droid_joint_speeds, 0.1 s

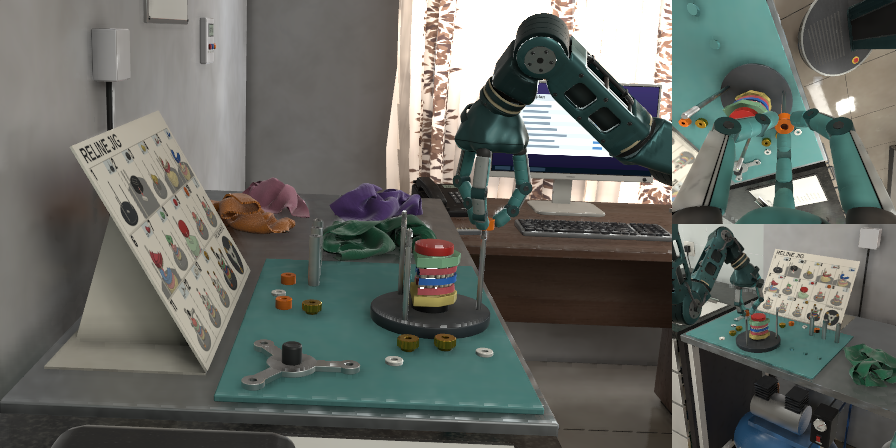R joints -13 6 122 -37 -105 -133, 415 11 157, 0 0 -100, -61 79 0, 18, tips 0 -16 152, 15 9 151, -15 9 152. Torso joints 844. Base. Camera 600 1129 400, 2 -97 -23, -100 -3 3

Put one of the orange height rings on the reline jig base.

[0.00, -0.18, -0.31, 0.07, 0.39, 0.30, 0.98, 0.000, 0.000, 0.000, 0.000, 0.000, 0.000, 0.000, 0.000, 0.000, 0.000, 0.000, 0.000, 0.00]
